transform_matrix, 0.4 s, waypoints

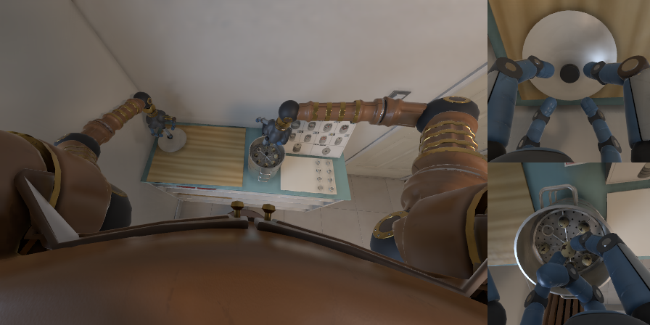R 560 -99 282, 11 9 -99, -78 -61 -14, 96, tips 0 -141 158, 17 0 179, 0 -26 113, -19 -1 179. L 668 586 123, 0 0 -100, -70 -71 0, 64, tips 0 42 179, 41 0 179, 0 -41 179, -41 0 179. Base. Camera 97 8 1049, 39 4 -92, 10 -100 0
right matrix: 0.619 -0.778 0.108 0.560 -0.786 -0.613 0.085 -0.099 0.000 -0.138 -0.990 0.282; gripper: 0.096; thumb: 0.000 -0.141 0.158; index: 0.017 0.000 0.179; middle: 0.000 -0.026 0.113; ring: -0.019 -0.001 0.179
left matrix: 0.709 -0.705 -0.002 0.668 -0.705 -0.709 -0.003 0.586 0.001 0.003 -1.000 0.123; gripper: 0.064; thumb: 0.000 0.042 0.179; index: 0.041 0.000 0.179; middle: 0.000 -0.041 0.179; ring: -0.041 0.000 0.179
base: 0.000 0.000 0.000

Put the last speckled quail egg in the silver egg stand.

right matrix: 0.710 -0.697 0.101 0.564 -0.704 -0.702 0.108 -0.041 -0.004 -0.148 -0.989 0.273; gripper: 0.095; index: 0.007 0.000 0.173; ring: -0.008 -0.001 0.174
left matrix: 0.704 -0.710 -0.005 0.668 -0.710 -0.704 -0.004 0.586 0.000 0.006 -1.000 0.123; index: 0.042 0.000 0.179
